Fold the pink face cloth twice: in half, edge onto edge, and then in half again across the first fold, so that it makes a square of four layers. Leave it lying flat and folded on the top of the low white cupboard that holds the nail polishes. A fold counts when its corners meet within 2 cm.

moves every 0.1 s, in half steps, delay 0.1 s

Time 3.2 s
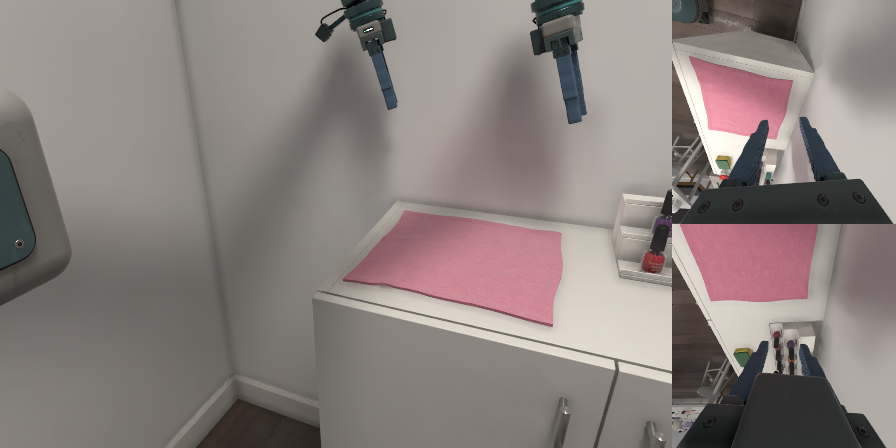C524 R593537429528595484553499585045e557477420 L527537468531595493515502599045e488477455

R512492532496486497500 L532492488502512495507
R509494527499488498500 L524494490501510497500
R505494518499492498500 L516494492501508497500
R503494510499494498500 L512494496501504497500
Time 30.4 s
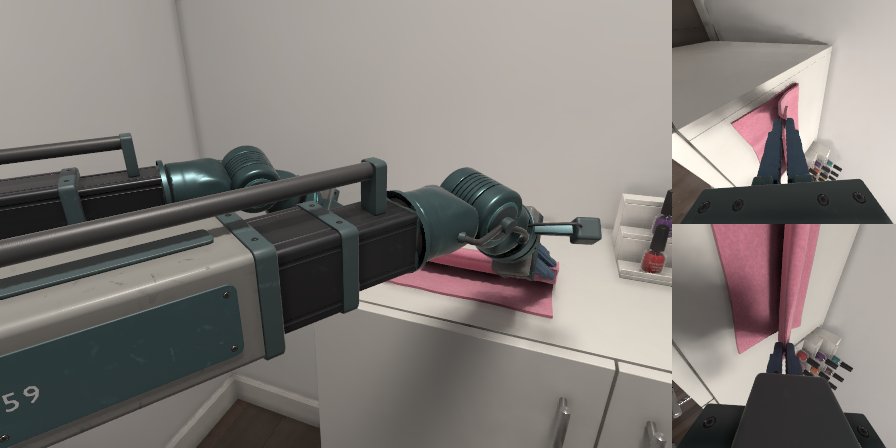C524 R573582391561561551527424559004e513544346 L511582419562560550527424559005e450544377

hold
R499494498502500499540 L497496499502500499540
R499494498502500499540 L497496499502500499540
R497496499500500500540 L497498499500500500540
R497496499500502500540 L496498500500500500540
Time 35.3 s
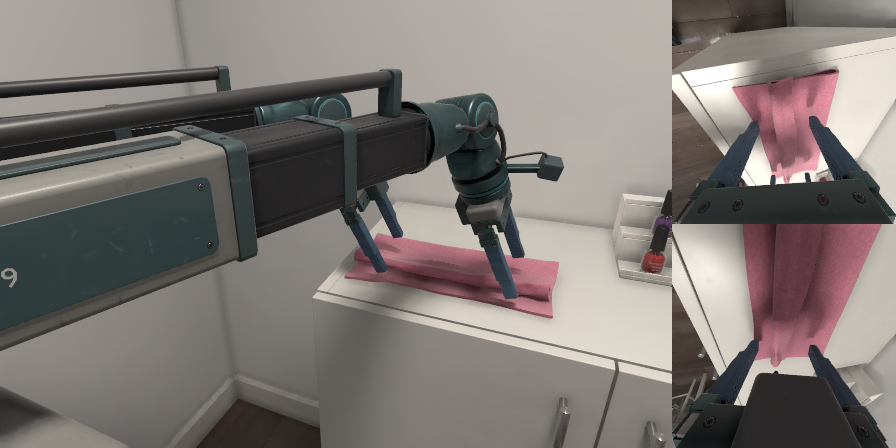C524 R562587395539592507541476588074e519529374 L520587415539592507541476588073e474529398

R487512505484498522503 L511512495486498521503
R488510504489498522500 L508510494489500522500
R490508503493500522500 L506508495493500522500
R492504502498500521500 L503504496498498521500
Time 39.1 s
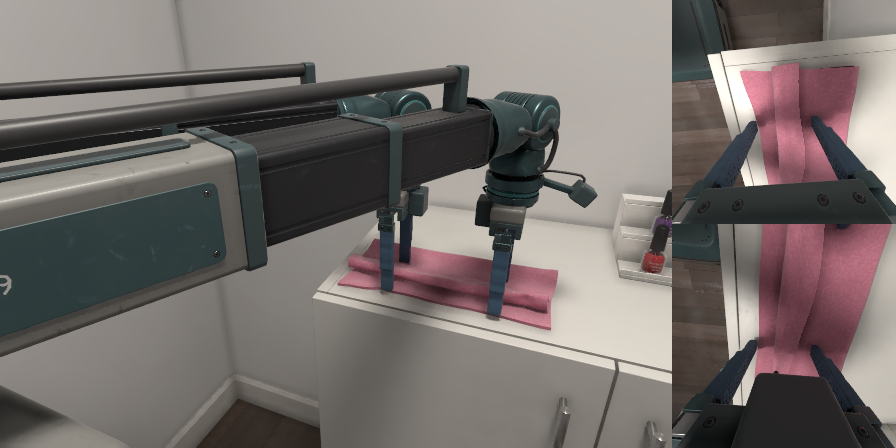C524 R555592390500600500542500591080e535529375 L521592407501600500542500591079e498529397

R492496488 L495496489
R493496490 L494496492
hold
hold
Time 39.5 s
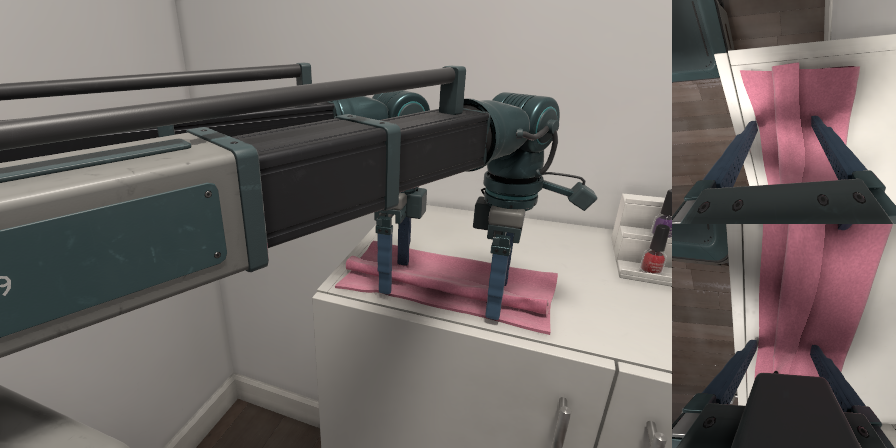C524 R554592388500600500542500591080e534529373 L520592405501600500542500591079e497529395

L499496498
hold
hold
R499494498 L497494499
R499492498 L497492499
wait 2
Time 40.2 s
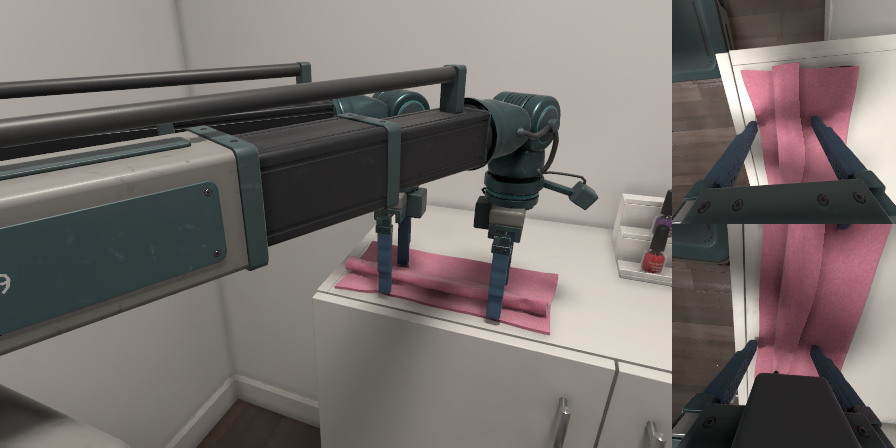C524 R554591388500600500542500591080e534528373 L520591405500600500542500591079e497528394

hold
R496496497 L496496497
R495496494 L495496494
R493496490 L495496489
R492496488 L495496489
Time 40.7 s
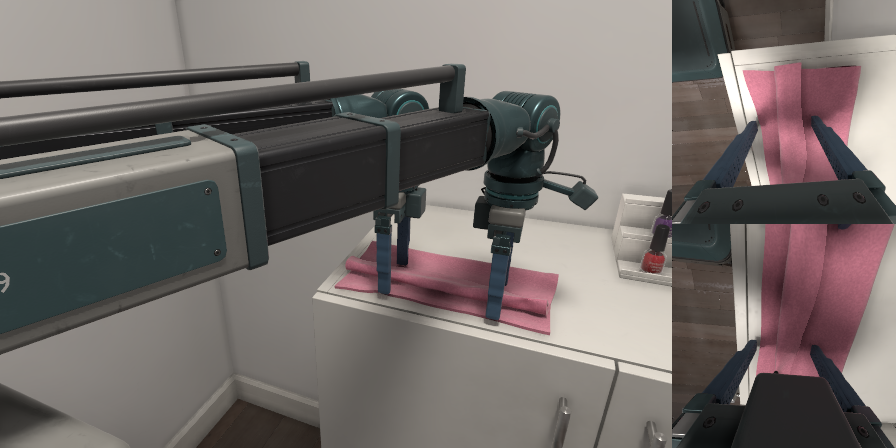C524 R554591387500600500542500591080e534528372 L520591404500600500542500591079e496528394

R494496488 L492496488
R494496488 L492496488
R492496488 L494496488
R492496488 L495496489
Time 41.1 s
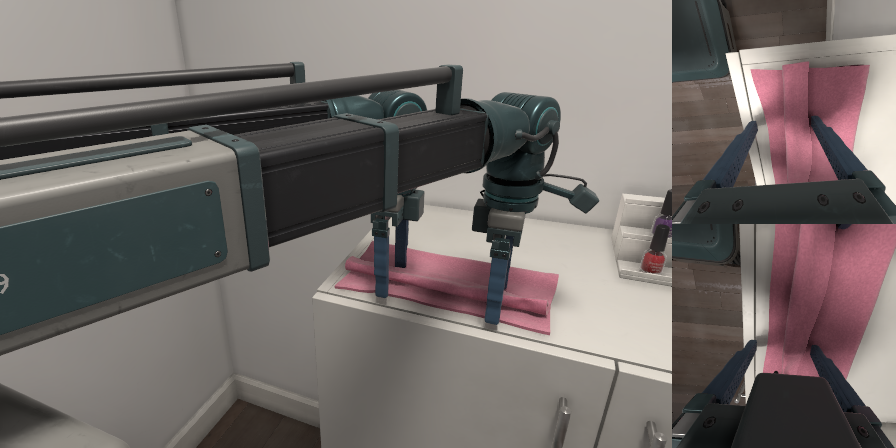C524 R553591385500600500542500591080e532528370 L519591402501600500542500591079e495528392

R493496490 L494496492
R494496492 L495496494
L495496496
hold
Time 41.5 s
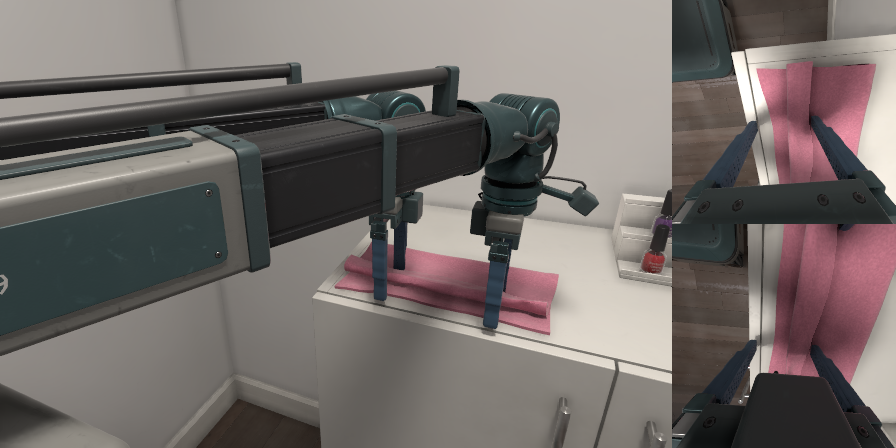C524 R552591383500600500542500591080e531528368 L518591400501600500542500591079e494528390

hold
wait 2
R495496496 L496496497
R495496491 L495496494
R495496489 L493496490
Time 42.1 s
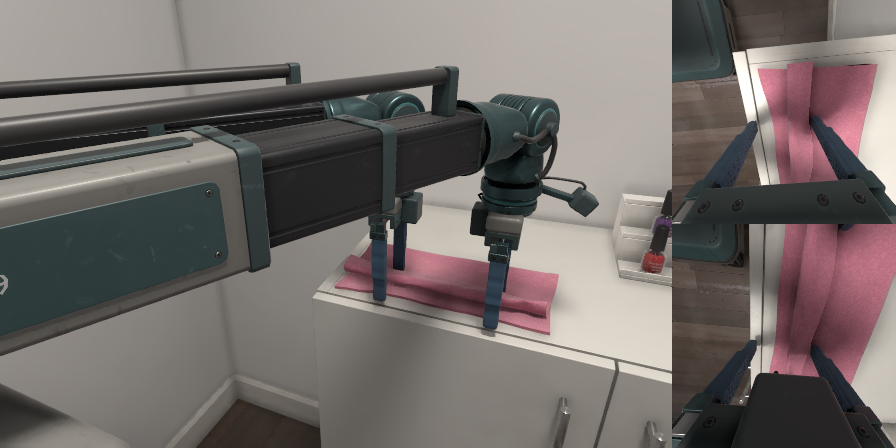C524 R552591382500600500542500591080e531528368 L518591400500600500542500591079e494528390

R493496490 L494496488
R493496490 L494496488
R495496489 L494496488
R494496488 L492496488
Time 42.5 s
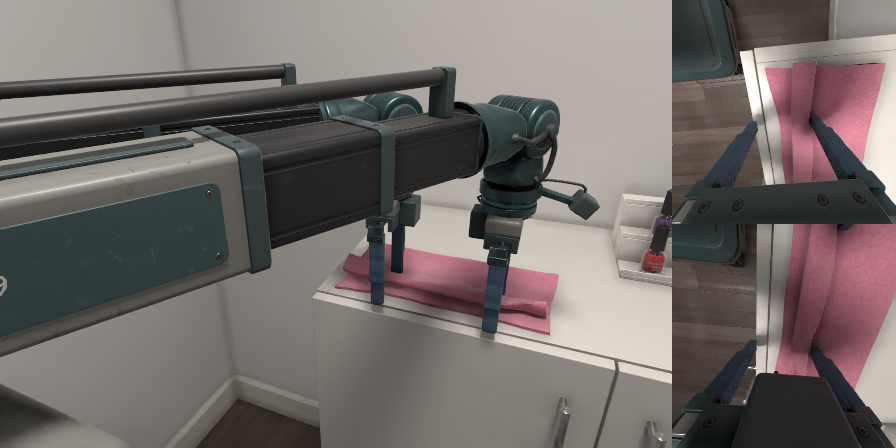C524 R551591380500600500542500591080e530528366 L517591397500600500542500591079e493528388

R491496487 L492496488
R491496487 L491496487
R494496488 L493496486
R495496489 L494496488
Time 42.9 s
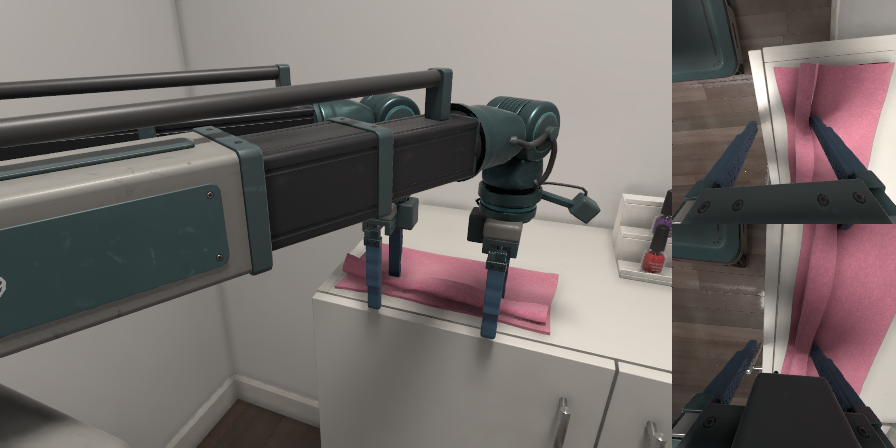C524 R549591377500600500542500591080e529528363 L515591395500600500542500591079e492528386

R493496490 L493496490
R493496490 L494496492
R494496492 L495496494
L495496496
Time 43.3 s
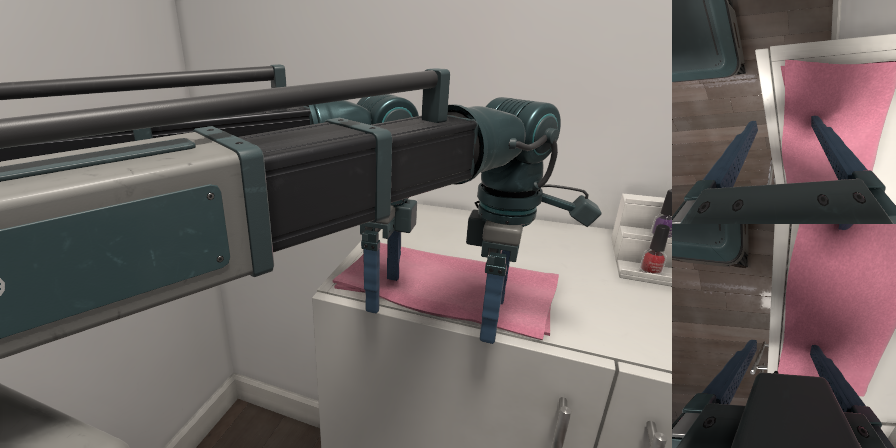C524 R549591375500600500542500591080e528528361 L515591393500600500542500591079e491528384

hold
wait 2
R497492499 L497492499
R497484499e501488502 L497484499e502488499
R497478499e501482502 L497478499e502482499
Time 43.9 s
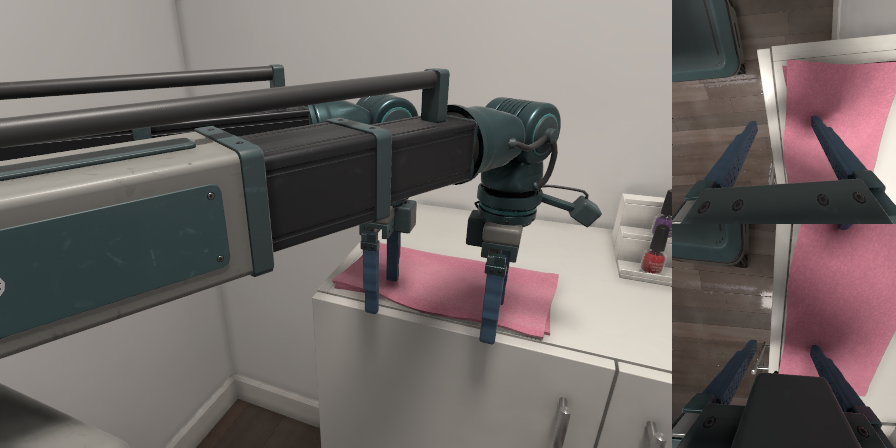C524 R548591375500600500542500591080e527528361 L514591392500600500542500591079e490528383

R497482499 L497482499
hold
hold
hold
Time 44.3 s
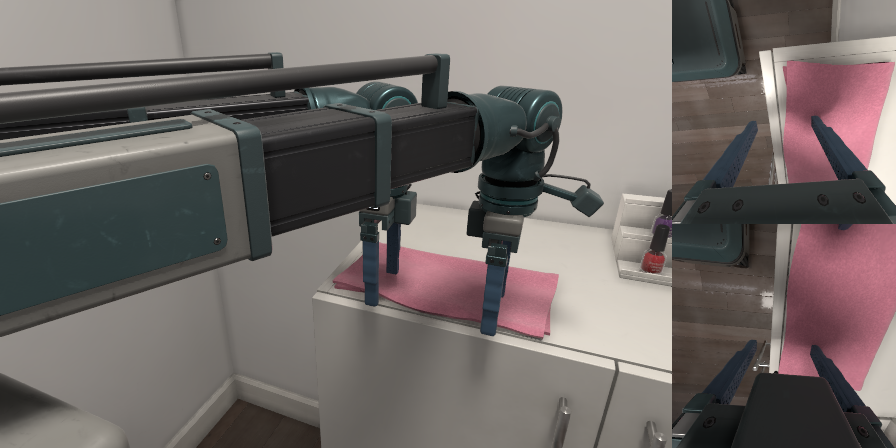C524 R548588375500600500542500591080e527525361 L514588392500600500542500591079e490525383

hold
L494496501
R497496499500504500500 L488496504
R499496498500508500500 L481496507
R501496497500512500497 L476496510
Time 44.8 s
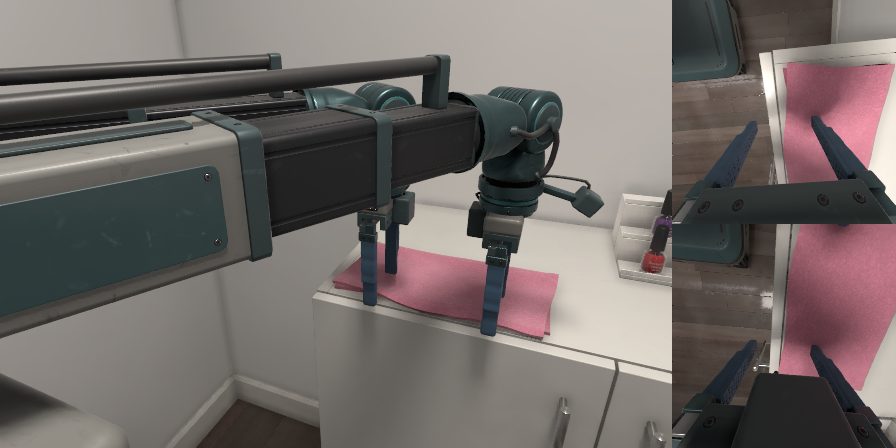C524 R548588375500600500544500590080e527525361 L513588393500600500542500591079e490525384

R502496499500514500507 L469496514
R502496499500518500504 L463496515
R501496497500522500500 L455496518
R501496497500524500490 L451496523
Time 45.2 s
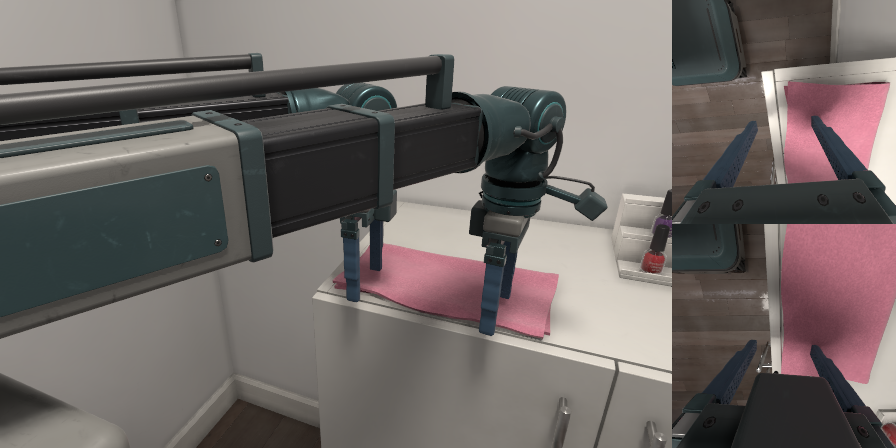C524 R549588375500600500553500585080e528525361 L507588396501600500542500591079e484525386

R503496496499526498494 L445496524
R503496496499528498497 L440496524
R503496496500530500500 L437496526
R504496495500532500494 L434496529
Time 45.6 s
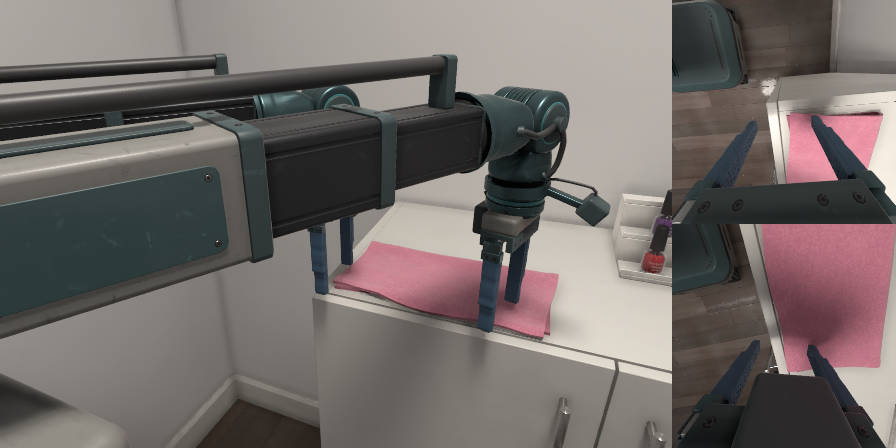C524 R550588375500600499569500572070e529525361 L496588401501600500542500591079e473525390

R504496495500534500500 L431496531
R504496495500534500489 L429496532
R504496495502536499500 L427496533
R504496495502536499495 L425496534501500502500
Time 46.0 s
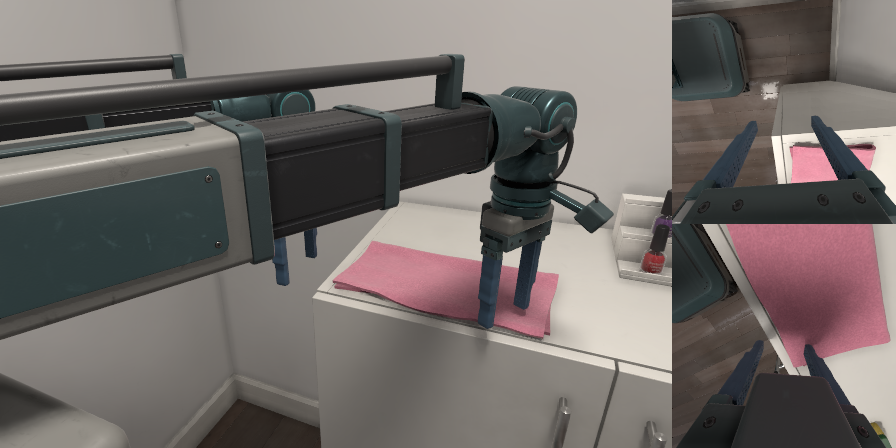C524 R552588374500600499585501552060e531525360 L481588408501600500542500591079e459525395

R504496495500536500500 L425496534
R505496497500538500496 L425498534
R505496497499538498500 L425498534
R504496495499536498497 L425498534
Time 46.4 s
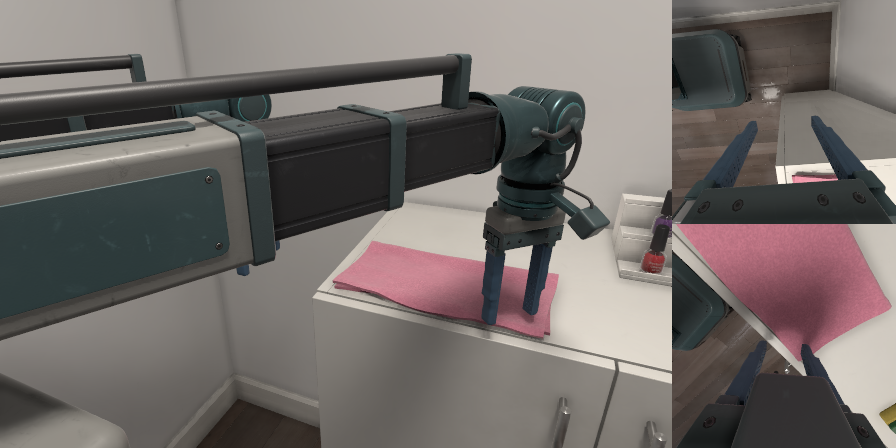C524 R553588373500600500597500526051e532525359 L465588416500600500542500591079e444525400

R503496496500534500500 L427498533
R504496495500534500496 L429498532
R504496495500534500500 L431498531
R504496495500534500497 L432498530
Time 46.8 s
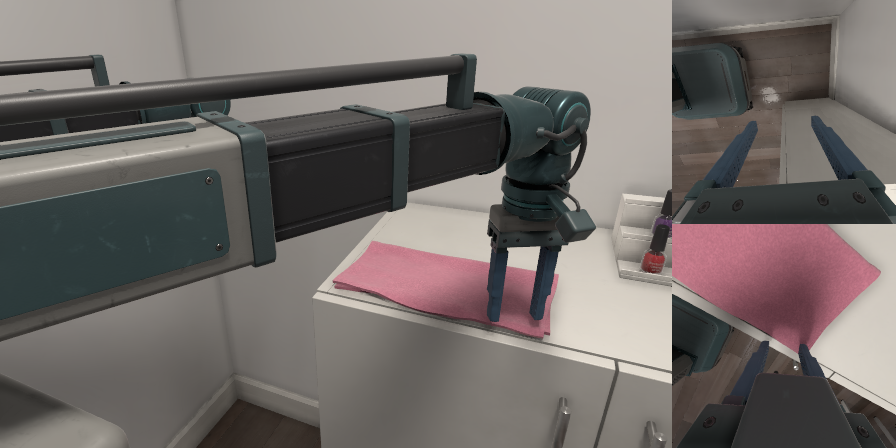C524 R554588372500600500600500499044e533525359 L449588423500600500542500591079e430525406

R503496496500532500500 L438498527
R503496496500528500497 L441498526
R503496496500526500500 L446498526
R503496496500524500500 L449498524
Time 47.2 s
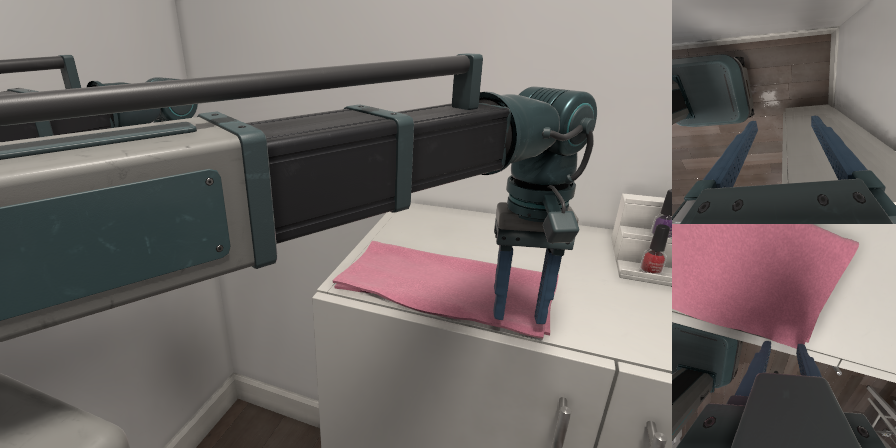C524 R556588372500600500597500475038e534525359 L435588430500600500542500591079e419525410

R503496496500522500500 L455498521
R503496496502520499497 L460498518
R503496496502516499507 L467498515
R501496497500512500500 L473498509
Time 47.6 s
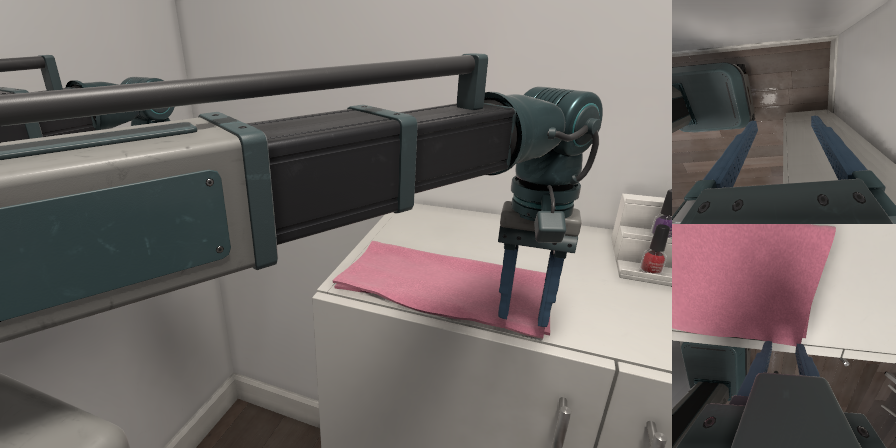C524 R557588371500600500591500458035e535525358 L425588435500600500542500591079e410525414

R500496500500508500500 L481498507
R500496500500504500500 L488498504
R499496498500502500500 L494498501
hold
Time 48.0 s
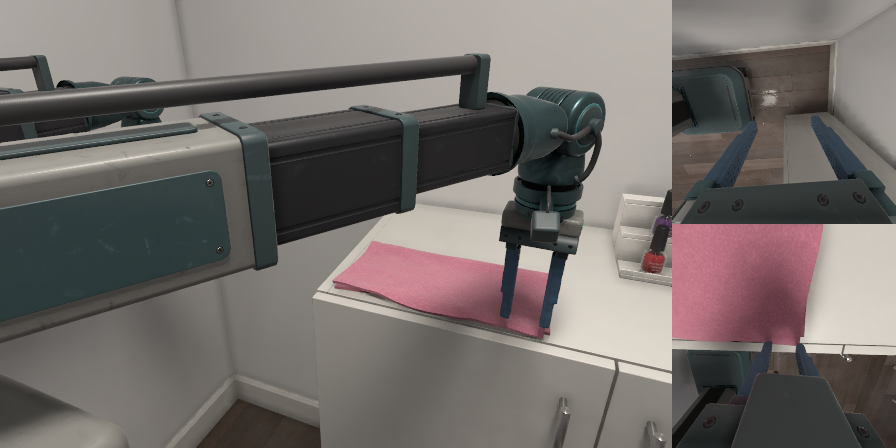C524 R557588371500600500588500452035e536525358 L421588437500600500542500591079e407525415

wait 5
R497498499
R497500499 L497500499
R497502499 L497502499
R499504498 L499504498
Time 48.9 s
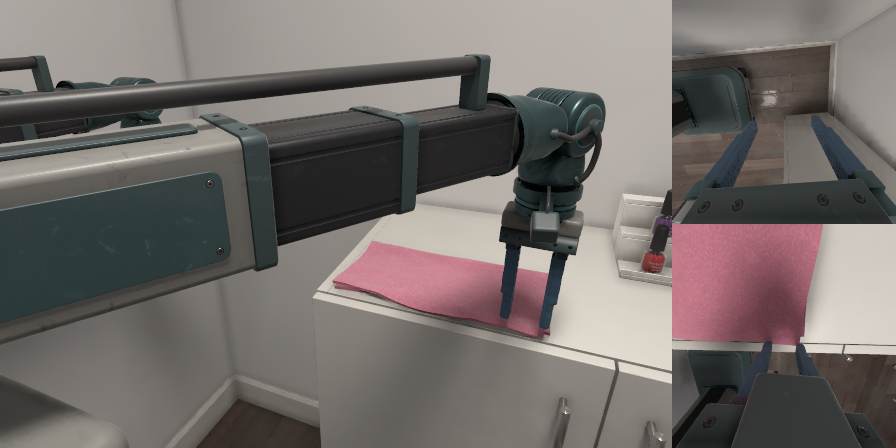C524 R557588371500600500588500452035e535526358 L421588437500600500542500591079e407526415

R499504498 L499506498
R499506498 L497506499
R497506499 L497506499
R498506501 L499506498
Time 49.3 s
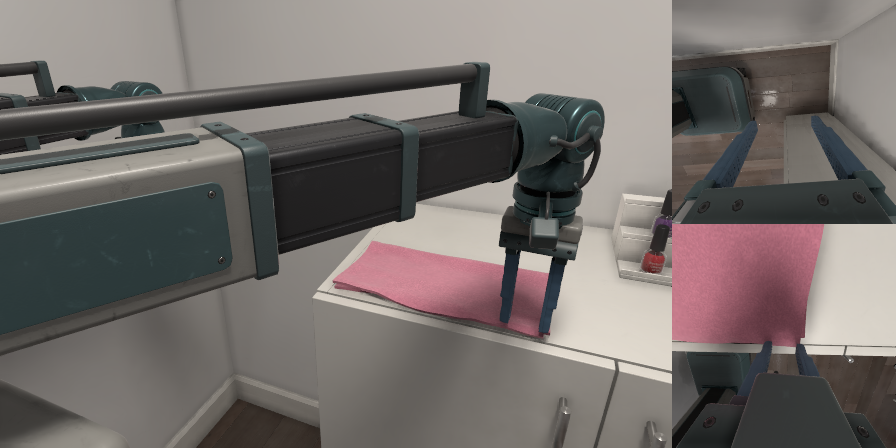C524 R557590371500600500588500452035e536527358 L421590437500600500542500591079e407527415

R500506500 L499506498
R499506498 L497506499
R499504498500500500497 L497506499
R497504499 L499504498
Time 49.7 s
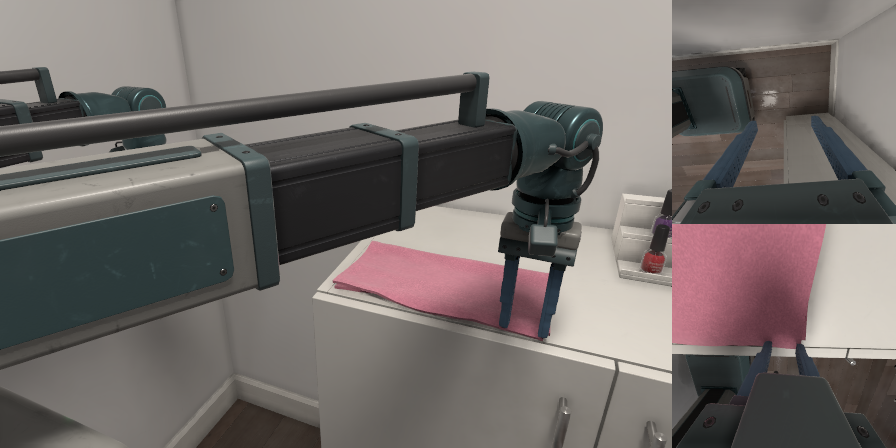C524 R557592371500600500588500452035e536529358 L421592437500600500542500591079e407529415

R497502499 L500504500
R497500499
R499500498 L497500499
R499498498 L499498498
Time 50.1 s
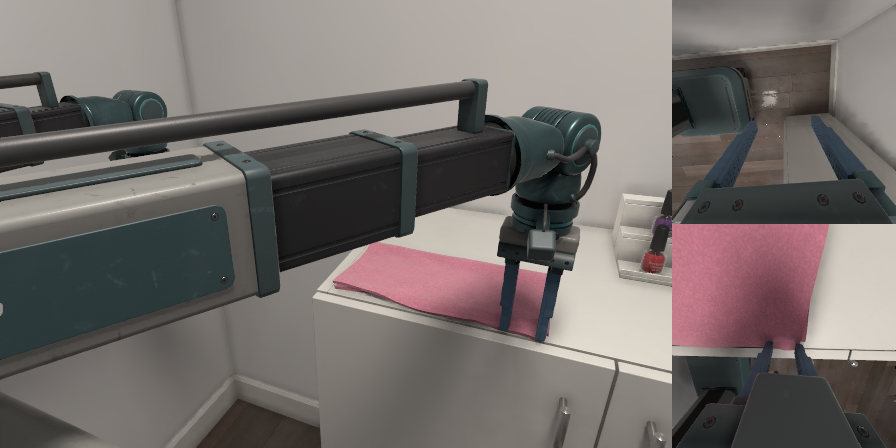C524 R557593371500600500588500452032e536530358 L421593437500600500542500591079e407530416

hold
R499496498500500500505
hold
hold
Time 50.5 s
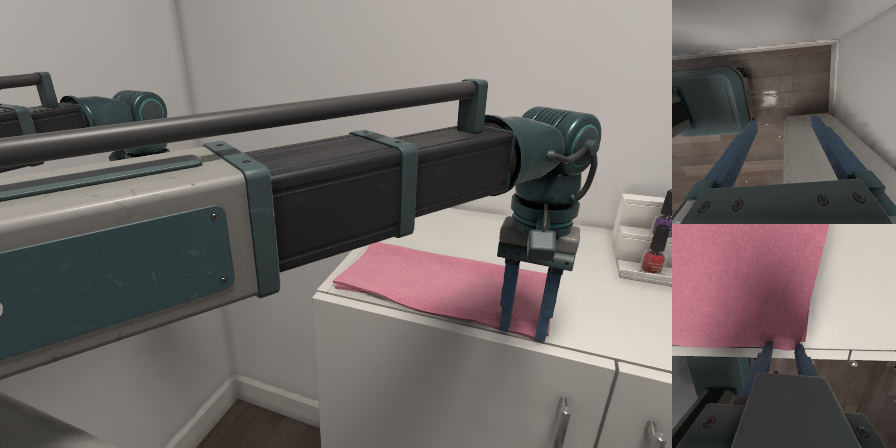C524 R557593371500600500588500452032e536530358 L421593437500600500542500591079e407530415

R497496499500500500496
hold
hold
hold
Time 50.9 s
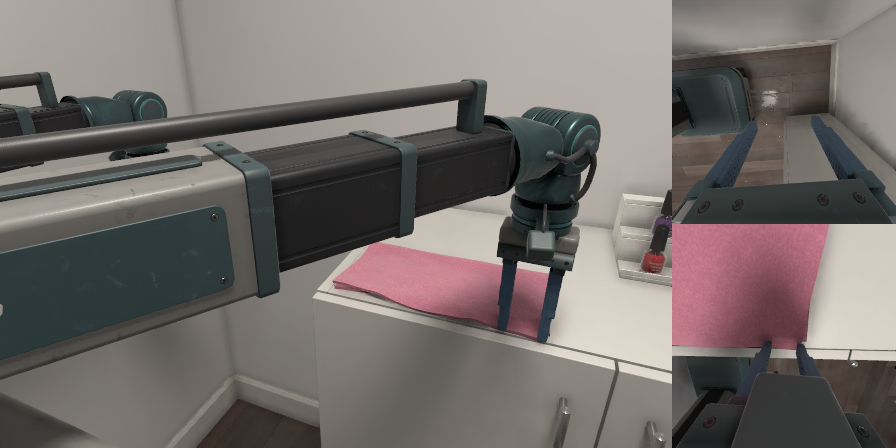C524 R557593371500600500588500452036e535530358 L421593437500600500542500591079e407530415

hold
hold
R499496498500500500496
hold
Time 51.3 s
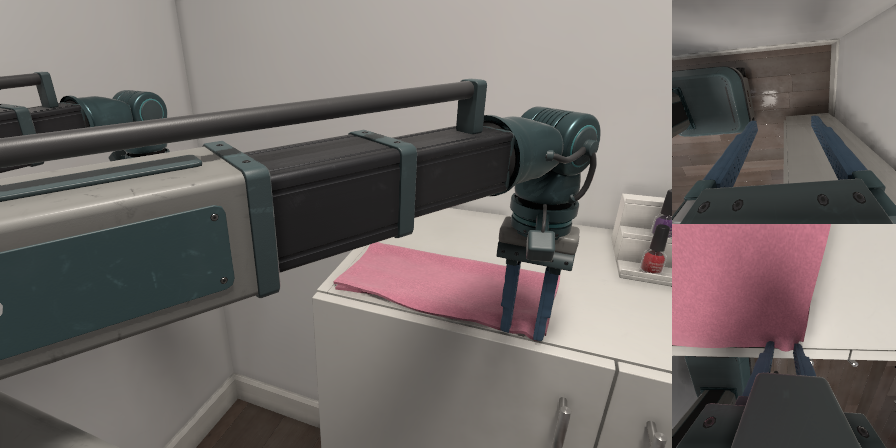C524 R557593371500600500588500452024e535530358 L421593437500600500542500591079e407530415

R497496499500500500497
hold
R496496500500500500496
hold
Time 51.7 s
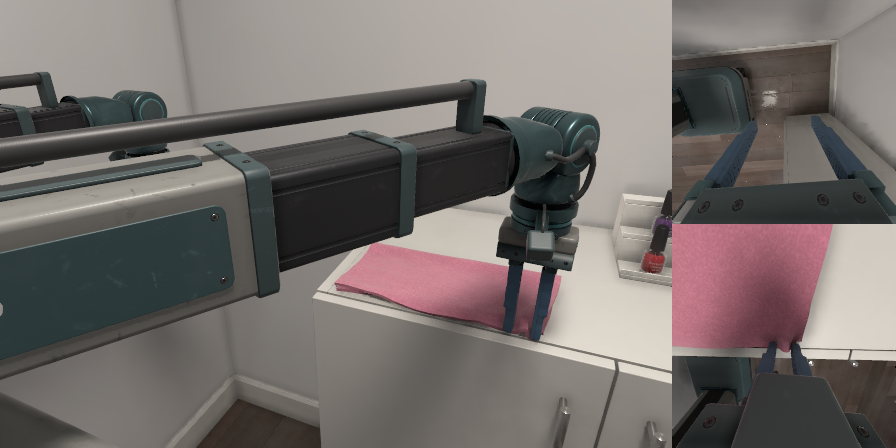C524 R557593371500600500588500452017e535530358 L421593437500600500542500591079e407530415

R496496502500500500496
hold
R496496500500500500497
hold
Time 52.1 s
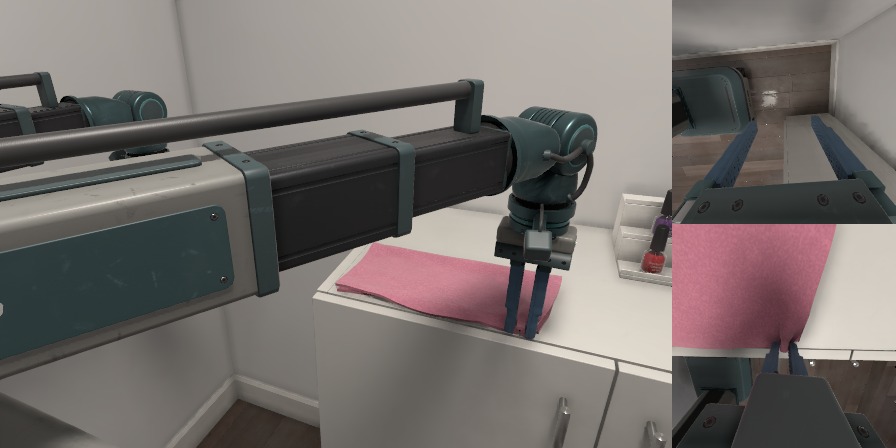C524 R556593372500600500588500452011e535530358 L421593437500600500542500591079e407530415

R496496500500500500497
hold
R496496500498500501497
hold
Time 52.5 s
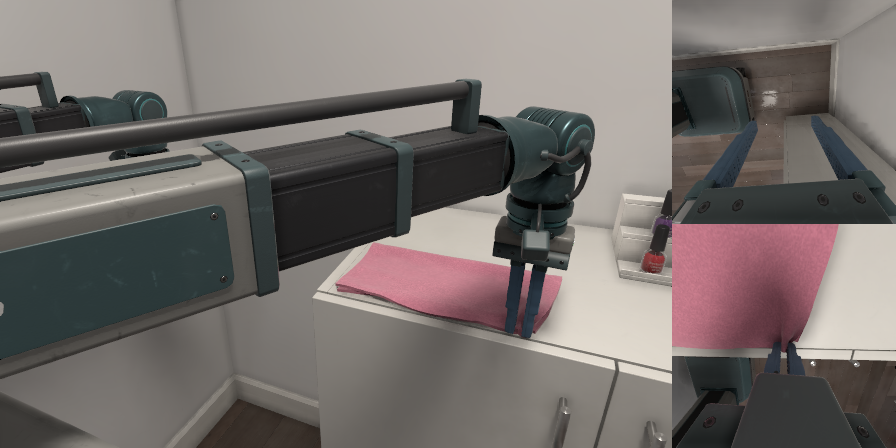C524 R556593372500600500588500452006e534530358 L421593437500600500542500591079e407530415

R496496502
hold
R496496502
R496496500501500502490
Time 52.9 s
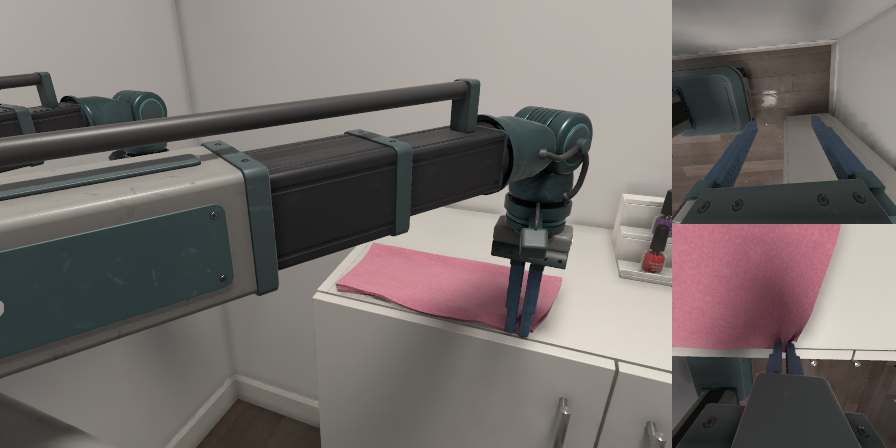C524 R556593372500600499588500452006e534530359 L421593437500600500542500591079e407530415

hold
hold
R498494501500500500500 L497494499
R498486501e498488501 L497486499e500488500
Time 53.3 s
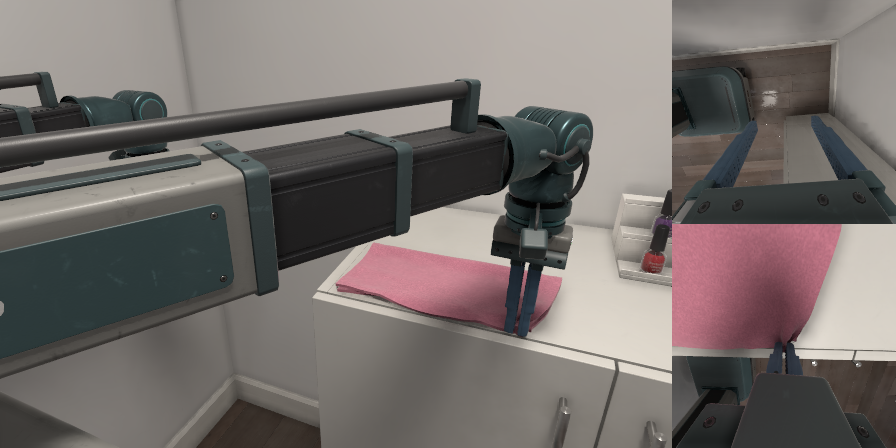C524 R555593372500600500588500452004e534530359 L421593437500600500542500591079e407530415

R497476499e499480498 L500476500e500480500
R499474498e499478498 L499474498e500478500
R499484498 L499484498
hold
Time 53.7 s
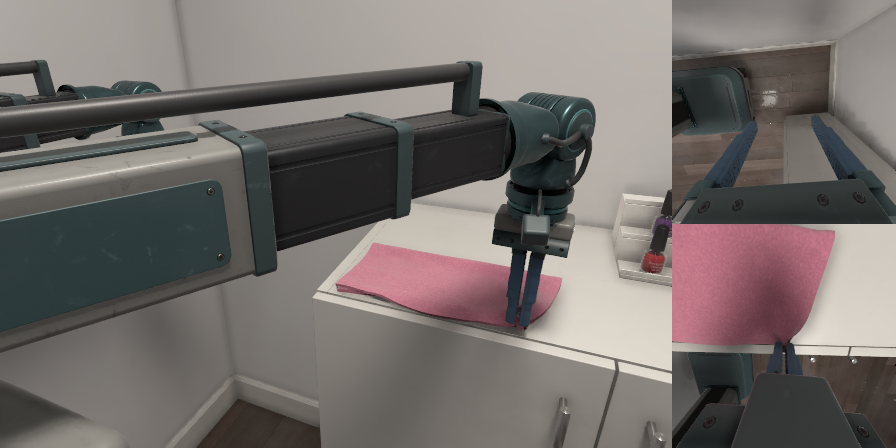C524 R555589372500600500588500452004e534527359 L421589437500600500542500591079e407527416

hold
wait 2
R498496501
R500496504
R501496506
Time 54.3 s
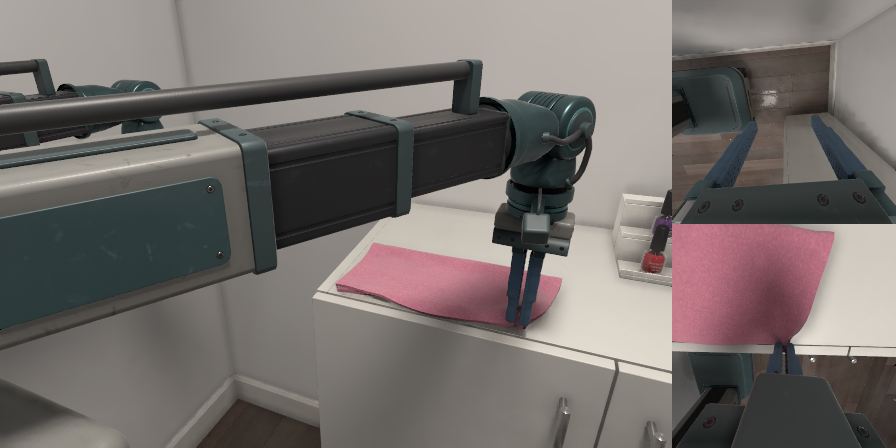C524 R555589373500600500588500452004e534526359 L421589437500600500542500591079e407526416

R503496505
R503496505
R502496508
R502496508
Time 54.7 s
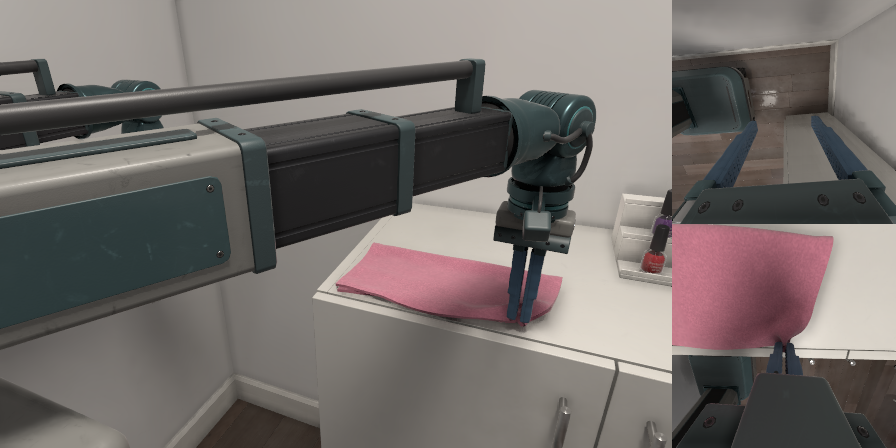C524 R556589374499600500588500452004e535526361 L421589437500600500542500591079e407526416

R501496506
R501496506
R502496504
R501496502
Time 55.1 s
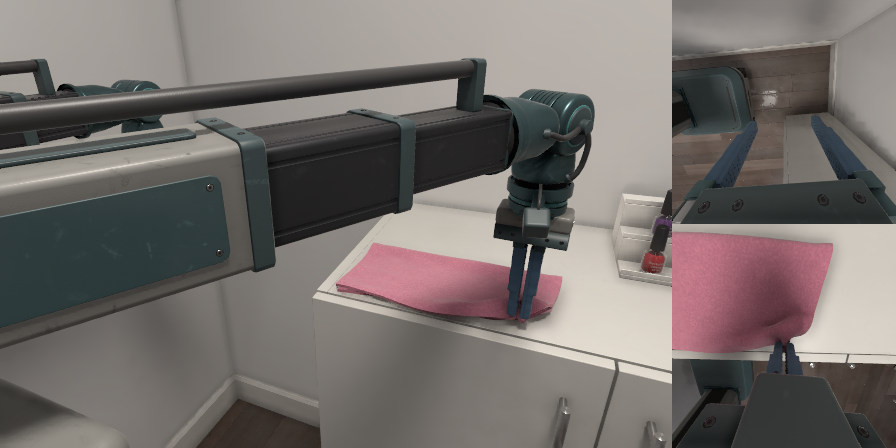C524 R557589376500600500588500452004e536526362 L421589437500600500542500591079e407526416

hold
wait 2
R497496499500500500515
R497496499500500500504
R499496498
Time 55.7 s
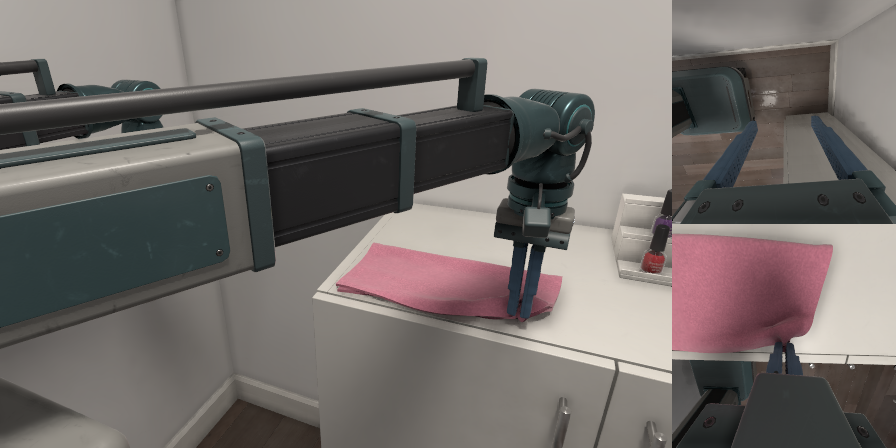C524 R557589376499600500588500452006e536526363 L421589437500600500542500591079e407526416

hold
hold
hold
hold
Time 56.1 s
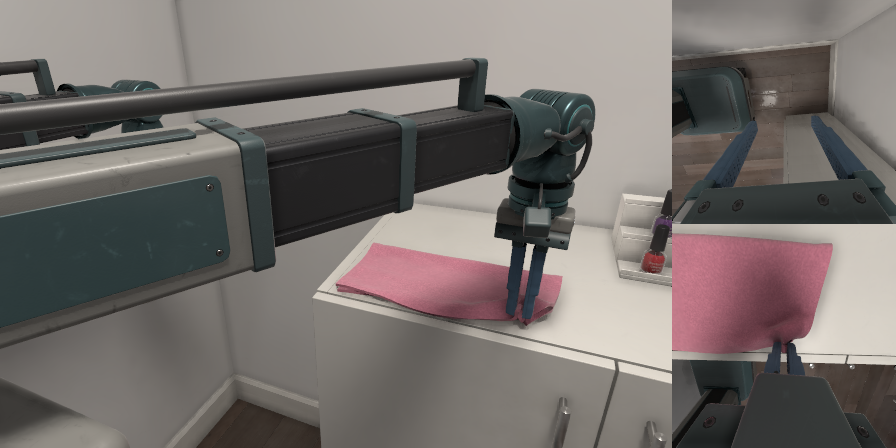C524 R557589376499600500588500452008e536526363 L421589437500600500542500591079e407526416

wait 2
R496496497
R495496494
R495496491
R495496489
R495496489
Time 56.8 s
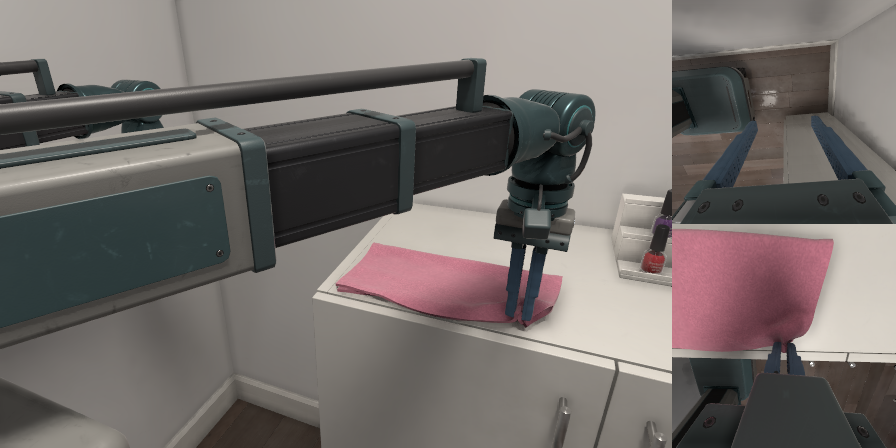C524 R557589375499600500588500452008e536526362 L421589437500600500542500591079e407526416

R495496489
R495496491
R495496494
R495496496
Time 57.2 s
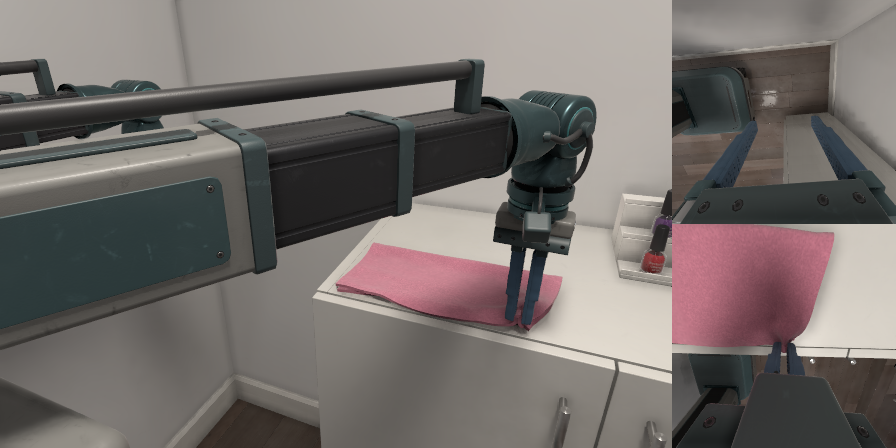C524 R556589373499600500588500452008e535526360 L421589437500600500542500591079e407526416

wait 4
R499498498 L497498499
R499500498 L497502499
R499502498 L497504499
R497504499 L499504498
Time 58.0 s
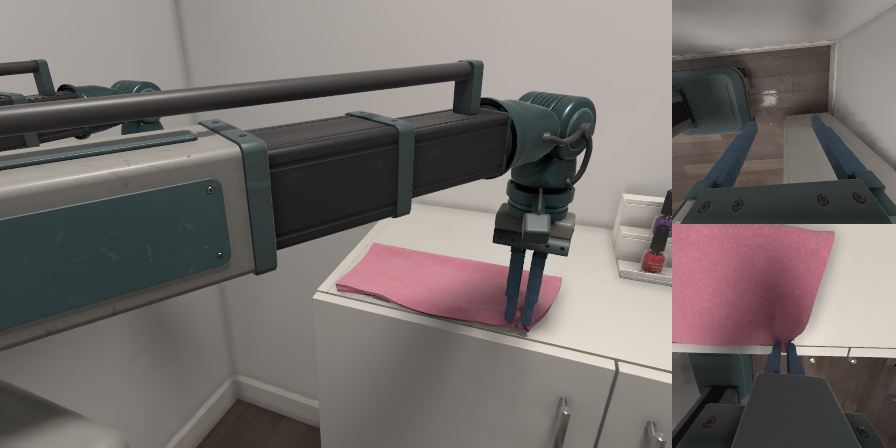C524 R556590373499600500588500452008e535527360 L421590437500600500542500591079e407527416

R497504499 L499506498
R497506499 L499506498
R500506500 L497506499
R500504500 L497506499
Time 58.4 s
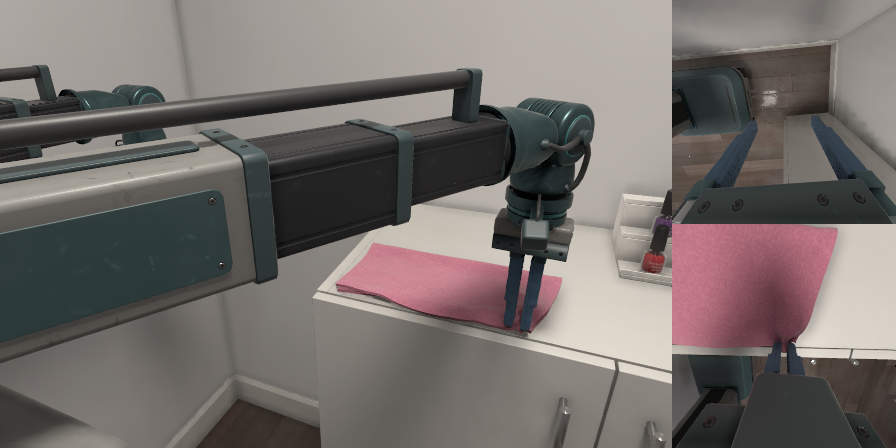C524 R556591373499600500588500452008e534529360 L421591437500600500542500591079e407529415

R499504498 L497504499
R497502499 L499502498
R497500499 L499500498
hold
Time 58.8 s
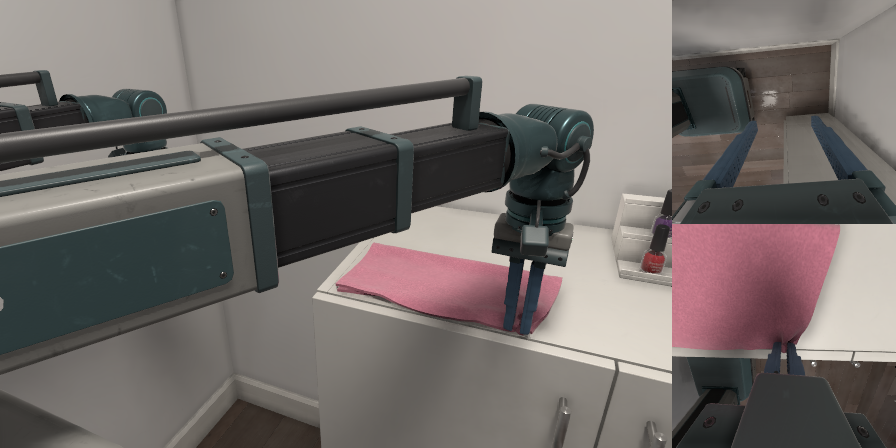C524 R556593373499600500588500452008e535530360 L421593437500600500542500591079e407530415

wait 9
R499498498500500500504
hold
R499498498500500500508
hold
R501498497500500500512
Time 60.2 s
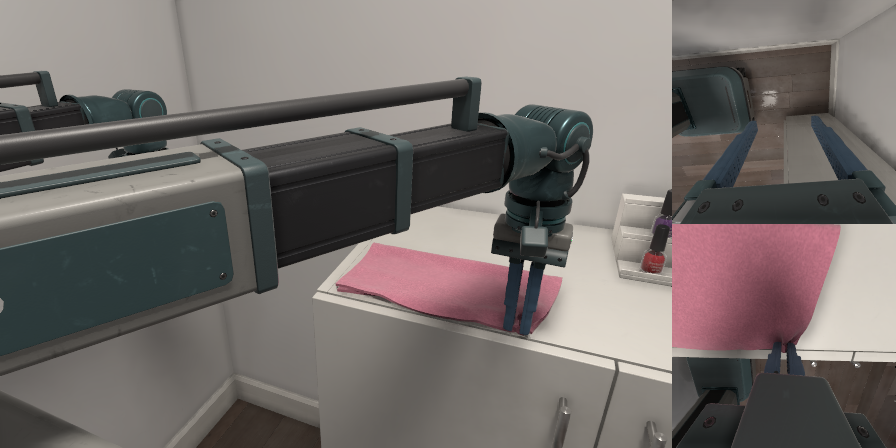C524 R556593373500600500588500452014e535530360 L421593437500600500542500591079e407530415

hold
R501498497500500500504
R503498496
R503498496500500500504
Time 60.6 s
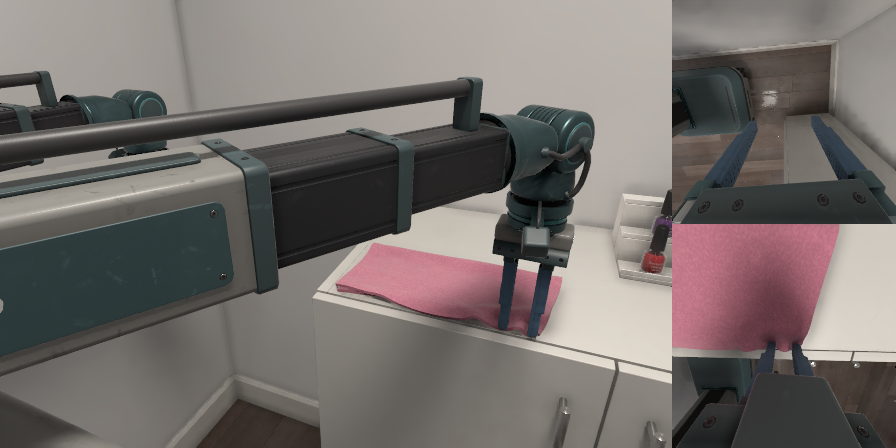C524 R556593373500600500588500452024e535530359 L421593437500600500542500591079e407530415

hold
R502498499500500500504
R504498498
R503498496500500500504
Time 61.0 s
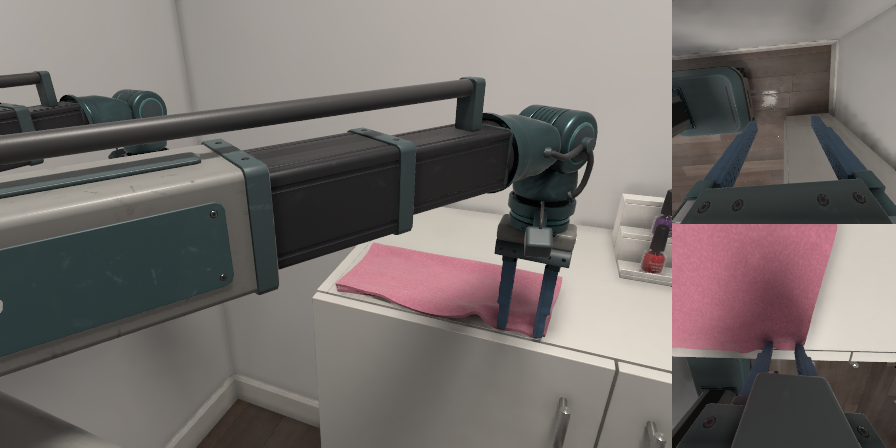C524 R557593372500600500588500452032e535530359 L421593437500600500542500591079e407530415

hold
R501498497
R503498496
hold
hold
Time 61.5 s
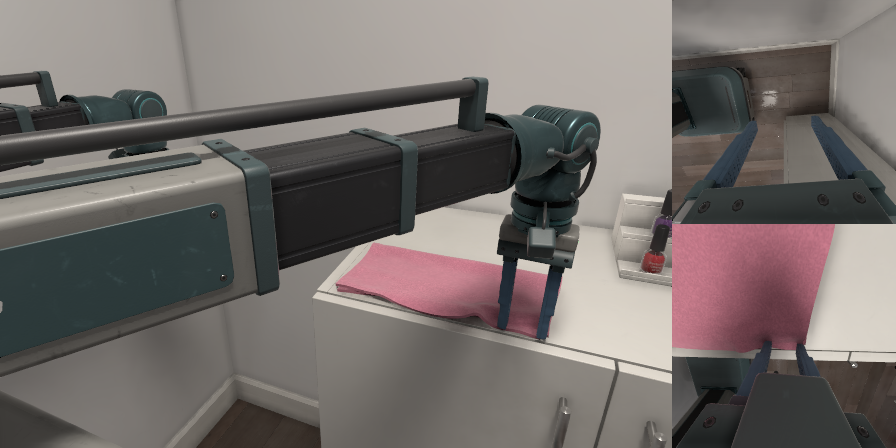C524 R557593372500600500588500452036e536530359 L421593437500600500542500591079e407530415

hold
R503498496
R504498495
R504498495
R504498495
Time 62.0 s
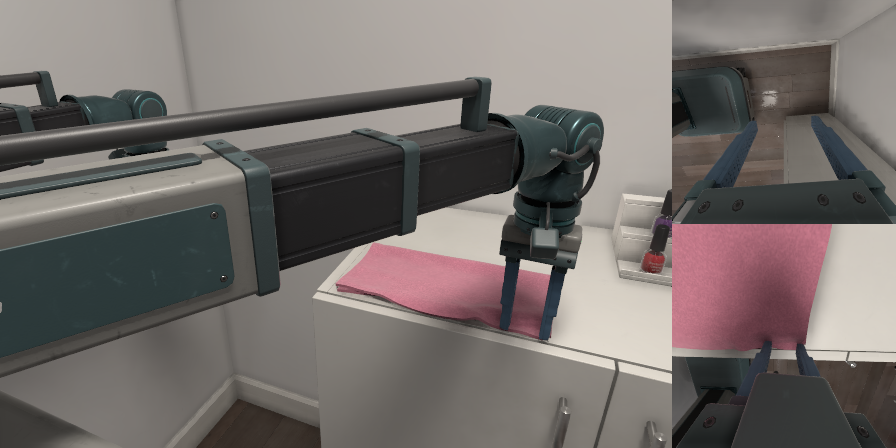C524 R558593372500600500588500452036e537530359 L421593437500600500542500591079e407530415

hold
hold
hold
R500492500 L499494498
R500482500e501486502 L499482498e500486500
